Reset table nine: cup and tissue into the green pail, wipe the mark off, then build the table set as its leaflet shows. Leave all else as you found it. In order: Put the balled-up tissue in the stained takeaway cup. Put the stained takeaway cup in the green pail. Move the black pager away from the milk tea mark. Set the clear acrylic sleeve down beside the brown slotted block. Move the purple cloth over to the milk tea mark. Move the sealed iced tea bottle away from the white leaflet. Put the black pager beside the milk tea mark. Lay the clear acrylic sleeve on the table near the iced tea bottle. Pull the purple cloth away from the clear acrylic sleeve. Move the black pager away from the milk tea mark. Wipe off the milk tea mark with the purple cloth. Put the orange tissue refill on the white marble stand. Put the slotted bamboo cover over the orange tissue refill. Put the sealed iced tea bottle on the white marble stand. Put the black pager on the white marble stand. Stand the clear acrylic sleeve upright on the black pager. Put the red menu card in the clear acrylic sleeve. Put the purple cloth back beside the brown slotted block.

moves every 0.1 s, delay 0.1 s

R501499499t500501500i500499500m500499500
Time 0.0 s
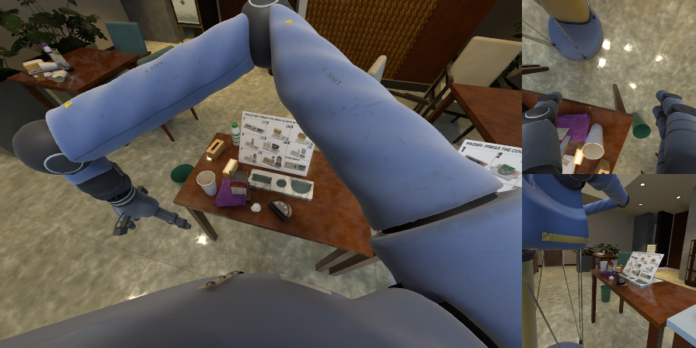C554 R416640302500600500400500506152t500408677i515590678m485590678e505527357

R507502500500497500500t500509500i500491500m500491500e507494502
R516508503500493500500t500512500i500488500m500488500e511482501
R528514506500487500500t500511499i500489499m500489499e520485505
R539518509500482500500t500508499i500490499m500490499e531495511
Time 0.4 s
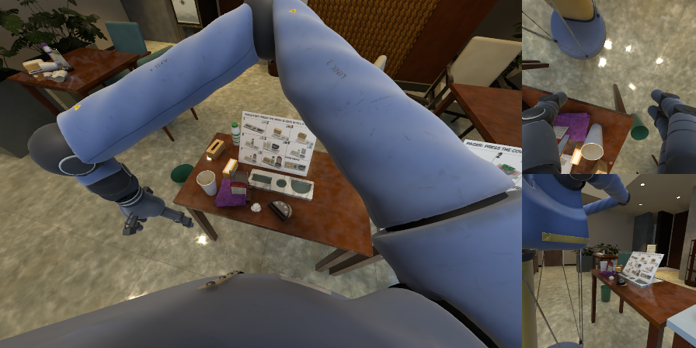C554 R421642303500600500400500499139t500418677i515580679m485580679e506524357

R545522511500480500500t500507500i500489500m500489500e538504515
R547523512500479500500t500506500i500488500m500488500e540507515
R547524512499478500500t500506500i500488500m500488500e542508514
R546524513500478500500t500507500i500488500m500488500e547519516
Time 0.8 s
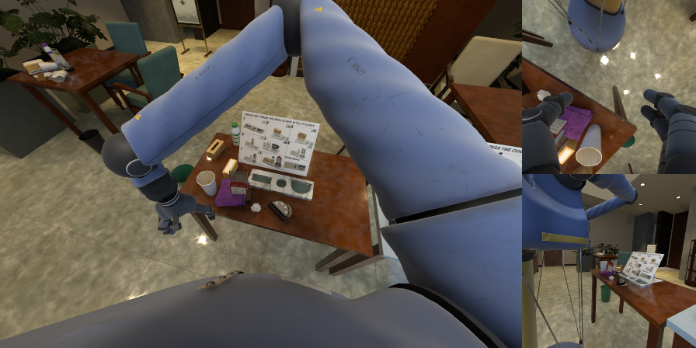C554 R440653309500600500405500468116t500427677i515566678m485566678e520523362

R545524516500478500500t500508500i500488500m500488500
R544525519500478499500t500508500i500488500m500488500
R543525522500478499500t500509500i500488500m500488500
R540525524500478500500t500509500i500495500m500495500
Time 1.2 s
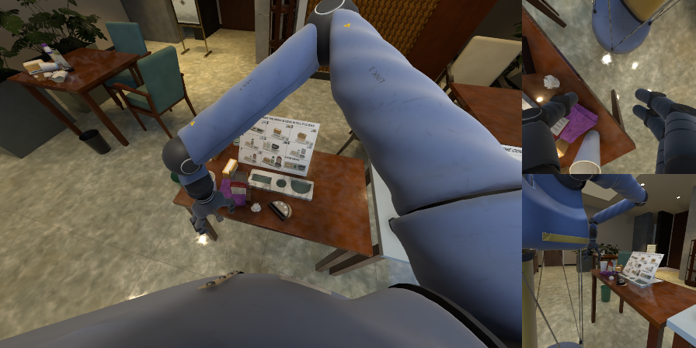C554 R460664316500600500422500438093t500436677i515552678m485552678e539530368

R539525528501478500500t500510500i500495500m500495500
R537524530501478500500t500510500i500497500m500497500e542505502
R535524531500478499500t500510500
R534524533500478499500t500502500i500496500m500496500
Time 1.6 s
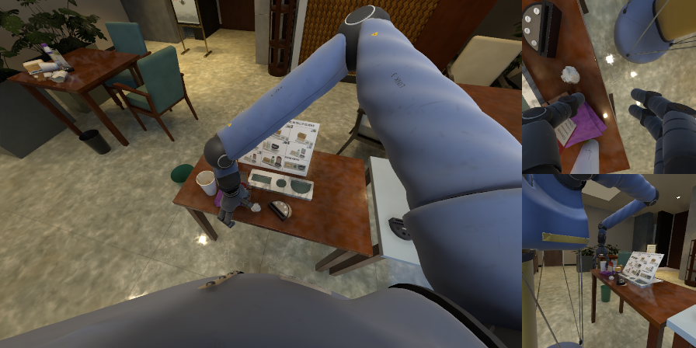C554 R477675329500600500447499415075t500448677i515546678m485546678e558534370

R532523532501479500500t500509499i500491499m500491499
R530521531501481500500t500503500i500498500m500498500
R524517524500484500500t500511499i500495500m500495500
R517512517500488500500t500499500i500504500m500504500e518502498
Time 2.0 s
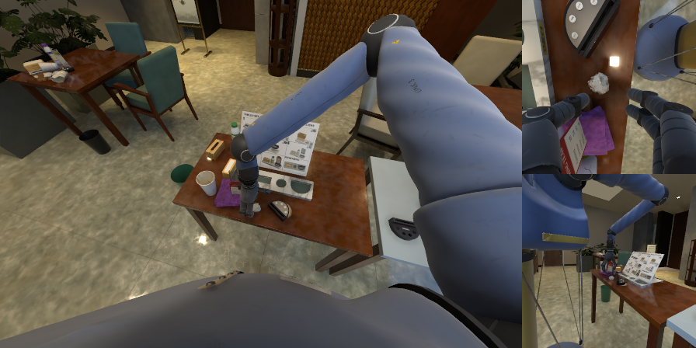C554 R489685342500600500473500404062t500455676i515540678m485540678e574537369

R510507509501493500500i500504500m500504500
hold
R500499500
hold
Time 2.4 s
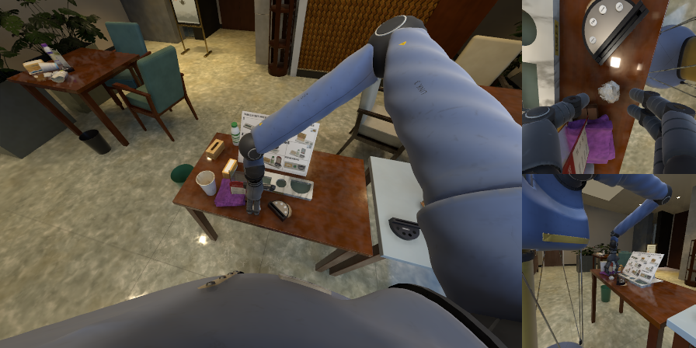C554 R494688347499600500484500401066t500455676i515544678m485544678e579538369

hold
hold
hold
R498498498
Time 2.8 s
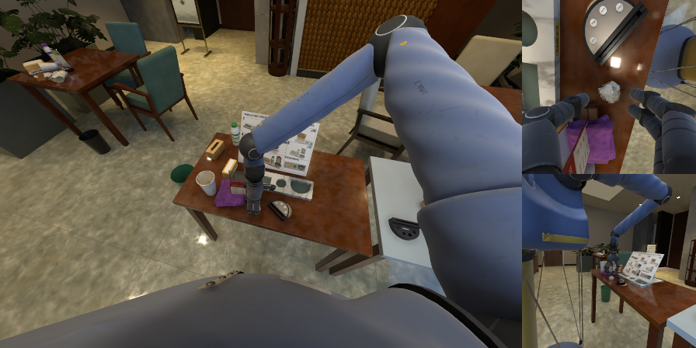C554 R494688347500600500484500401067t500455676i515544678m485544678e579538369

hold
R498499499
hold
R499499499
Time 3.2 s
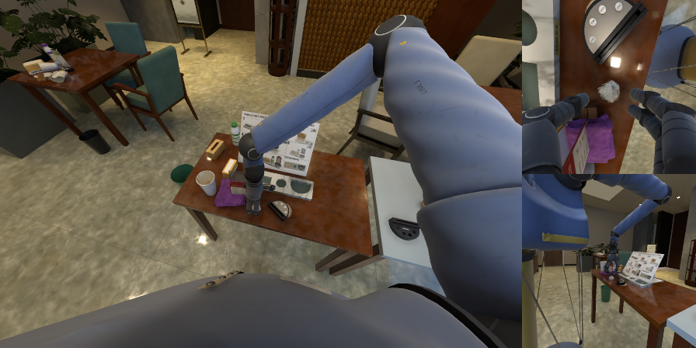C554 R494688347500600500484500401067t500455676i515544678m485544678e578538369

R499500499
R499507498
R499514498
R500518498
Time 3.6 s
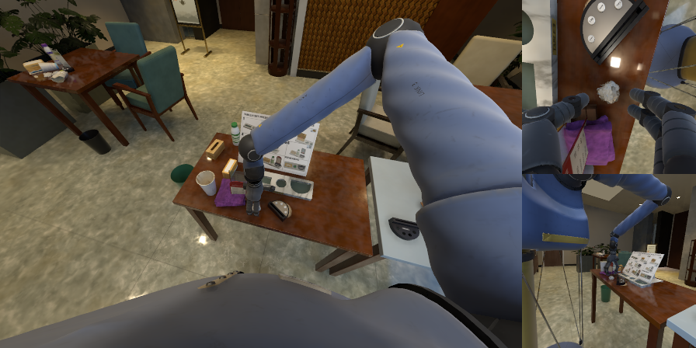C554 R494689347500600500484500401067t500454676i515544678m485544678e578539369

R500519499
R499516498e497512501
R499511498e497508502
R499505498e501505500
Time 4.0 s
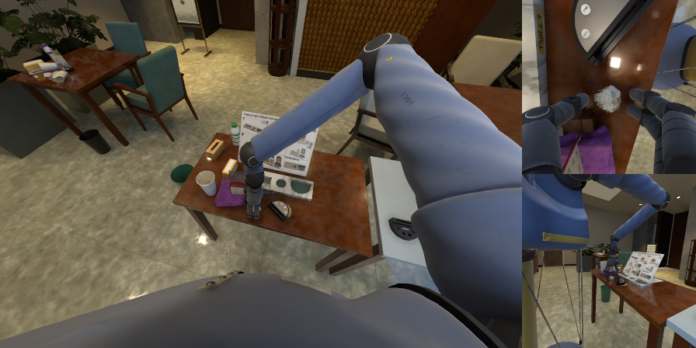C554 R494698346500600500484500401067t500454676i515544678m485544678e577546369

R499501499e502504501
hold
hold
R499499499t500505500i500495500m500495500
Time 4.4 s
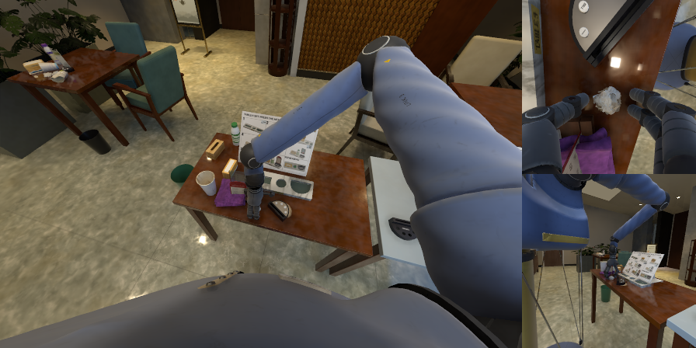C554 R494699346500600500484500401067t500454676i515544678m485544678e576547370

Rt500512500i500488500m500488500
Rt500512500
Rt500512500i500488500m500488500
Rt500512500i500488500m500488500
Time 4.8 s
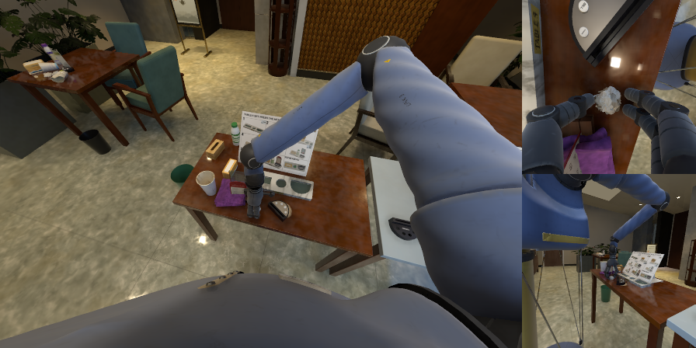C554 R494699346500600500484500401049t500464676i515535678m485535678e577547370

Rt500512500i500488500m500488500
Rt500512500i500488500m500488500
Rt500501500i500499500m500499500
Rt500510497i500492498m500492498
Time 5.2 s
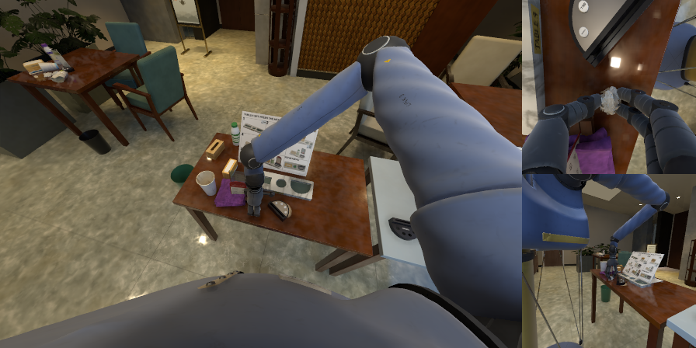C554 R494699346500600500484500401019t500479677i515521678m485521678e576547370

Rt500518493i500486495m500486495
Rt500523490i500481493m500481493
hold
Rt500511496i500491497m500490497
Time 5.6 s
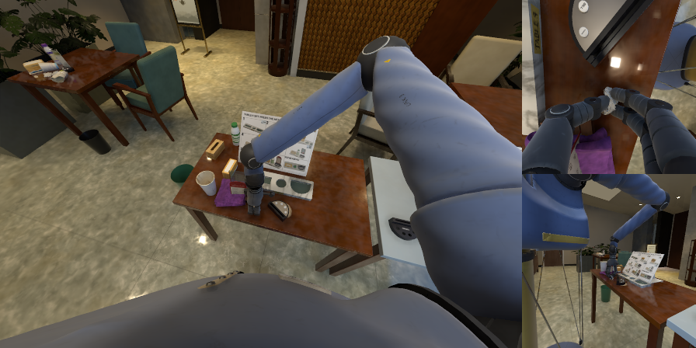C554 R494699346500600500484500401000t500492671i515510675m485511675e576547370

Rt500507498i500493498m500492498
Rt500505499i500495499m500494499
Ri500495499
R499496499t500503499i500498500m500497499
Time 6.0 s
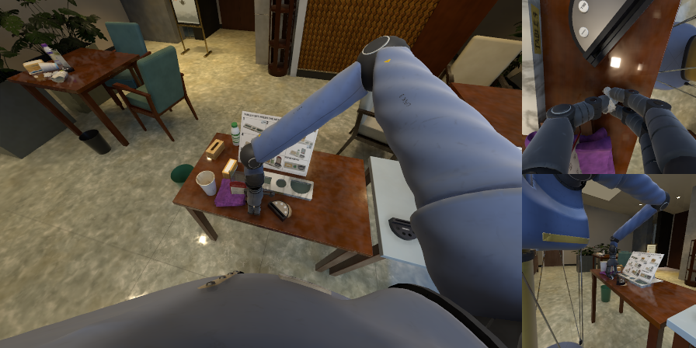C554 R494699346500600500484500401000t500492673i515510675m485511676e576547370

R499486499t500500501i500499501m500498500
R499474500t500499501i500500501m500500501
R499462500t500499501i500501500
R498452499t500499501e508461496
